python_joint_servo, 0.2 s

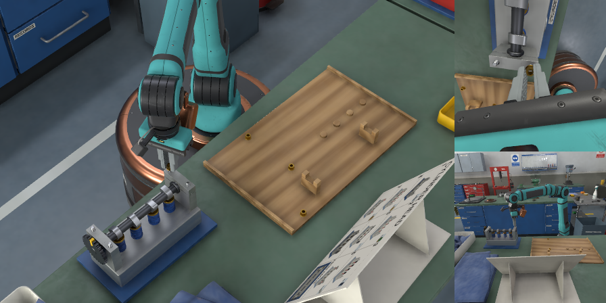R joints 72 6 86 0 88 -163, 267 -624 178, 0 0 -100, -100 -3 0, 12. Camera 888 -1549 1533, -29 57 -77, 90 43 -2
arm.servo_j([1.252, 0.099, 1.504, -0.002, 1.534, -2.850])
arm.gripper.move(0.012)

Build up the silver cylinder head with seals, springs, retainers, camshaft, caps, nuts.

arm.servo_j([1.251, 0.097, 1.522, -0.002, 1.520, -2.841])
arm.gripper.move(0.000)
